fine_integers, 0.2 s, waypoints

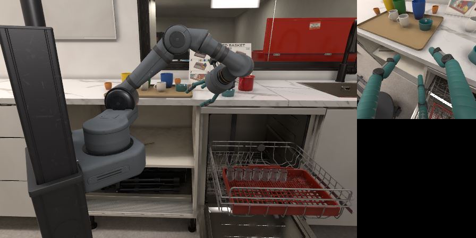R 529 124 739, 8 86 -50, 81 24 54, 91. Base. Camera -113 -624 958, 55 77 -33, 81 -58 0
52932,12413,73902,-11606,-21394,-12865,9071,0,0,0

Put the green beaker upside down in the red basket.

51369,17813,77502,-9091,-22499,-14763,9822,1,0,-4
